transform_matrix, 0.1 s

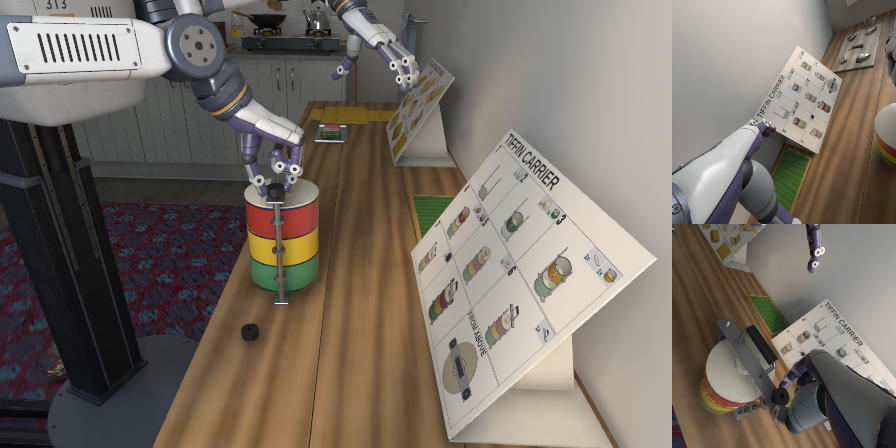R 542 -69 216, 0 0 -100, 65 76 0, 12, tips 16 28 124, 16 64 125, 6 45 69, -10 42 62, -22 40 56. L 578 220 312, 0 0 -100, -96 30 0, 96, tips 15 35 108, 21 -128 108, 4 -128 109, -12 -129 106, -31 -124 85. Base. Camera 867 -586 473, -35 81 -47, 91 41 1
right matrix: -0.762 0.648 -0.004 0.542 0.648 0.762 0.000 -0.069 0.003 -0.002 -1.000 0.216; gripper: 0.012; thumb: 0.016 0.028 0.124; index: 0.016 0.064 0.125; middle: 0.006 0.045 0.069; ring: -0.010 0.042 0.062; little: -0.022 0.040 0.056
left matrix: -0.296 -0.955 -0.002 0.578 -0.955 0.296 0.000 0.220 0.001 0.001 -1.000 0.312; gripper: 0.096; thumb: 0.015 0.035 0.108; index: 0.021 -0.128 0.108; middle: 0.004 -0.128 0.109; ring: -0.012 -0.129 0.106; little: -0.031 -0.124 0.085
base: 0.000 0.000 0.000

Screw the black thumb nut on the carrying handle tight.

right matrix: -0.761 0.648 -0.004 0.542 0.648 0.761 -0.001 -0.069 0.003 -0.003 -1.000 0.216; gripper: 0.018; thumb: 0.017 0.024 0.124; index: 0.015 0.068 0.125; middle: 0.006 0.045 0.068
left matrix: -0.296 -0.955 -0.001 0.578 -0.955 0.296 0.000 0.221 0.001 0.001 -1.000 0.312; little: -0.030 -0.124 0.084
